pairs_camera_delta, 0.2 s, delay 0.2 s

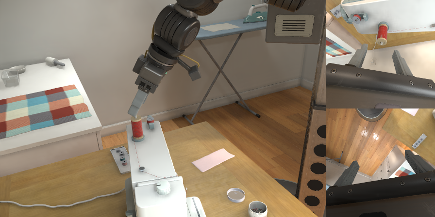R 156 -532 1153, 7 89 45, -38 44 -81, 110. L -60 -11 738, -43 76 49, -22 44 -87, 60. Camera 1467, -7 -89 -45

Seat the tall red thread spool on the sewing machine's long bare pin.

R: position x=+0 y=+0 z=+0 | L: position x=+15 y=-21 z=-15 rotation rx=+0.1 ry=+0.1 rz=+0.0
